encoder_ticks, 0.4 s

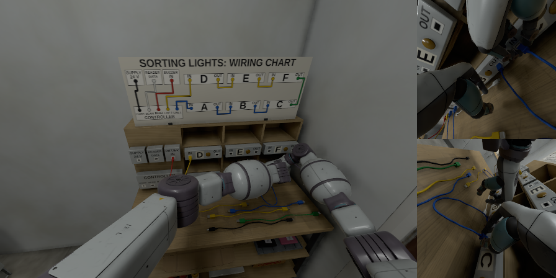R joints 59 30 -19 57 78 -81 -104, 850 -347 61, 40 8 -91, -8 100 6, 1, tips 23 43 153, 32 71 155, 9 56 79. L joints 82 -11 -90 54 25 -96 77, 776 -203 54, -1 39 -92, -96 -27 -10, 15, tips 21 -33 153, 23 -83 155, 9 -54 93. Torso joints 540. Base. Head 0 29. Camera 155 -1 696, 88 0 -48, 0 -100 0
2717,2393,1827,2697,2936,1122,865,1,23,43,153,32,71,155,9,56,79,2981,1922,1021,2662,2335,957,2926,15,21,-33,153,23,-83,155,9,-54,93,540,0,0,2048,2047,2374

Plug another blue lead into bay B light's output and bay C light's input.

2728,2386,1824,2678,2933,1123,857,0,25,73,141,29,44,141,9,56,79,2980,1921,1021,2660,2336,959,2925,15,21,-33,153,22,-83,155,8,-54,93,540,0,0,2048,2047,2375
